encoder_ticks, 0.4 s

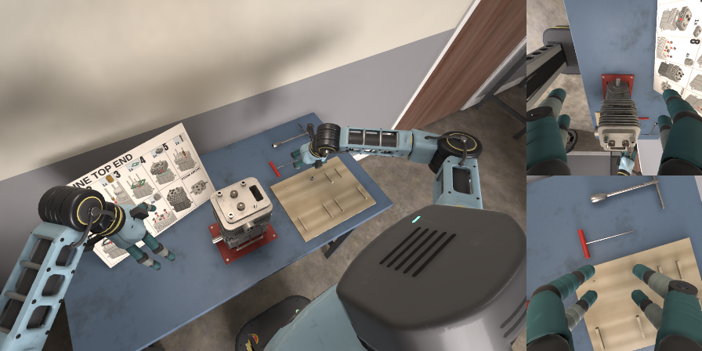R joints 82 60 -95 109 -116 73 -20, 519 -266 142, 33 -9 -94, -27 -96 0, 44, tips 19 -30 131, 19 30 131, -19 30 131, -19 -30 131. L joints 98 75 -84 113 -69 90 42, 417 257 303, 0 -31 -95, 100 1 0, 112, tips 19 66 131, 19 -66 131, -19 -66 131, -19 66 131. Torso joints 729. Base. Camera 117 174 923, 45 -30 -84, -48 -88 6
2986,2726,967,3287,723,2876,1825,44,19,-30,131,19,30,131,-19,30,131,-19,-30,131,3162,2897,1097,3338,1266,3074,2523,112,19,66,131,19,-66,131,-19,-66,131,-19,66,131,729,0,0,2048

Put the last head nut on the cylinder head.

2892,2742,930,3183,660,2745,1817,44,19,-30,131,19,30,131,-19,30,131,-19,-30,131,3162,2897,1097,3338,1266,3075,2523,112,19,66,131,19,-65,131,-19,-66,131,-19,66,131,729,0,0,2048
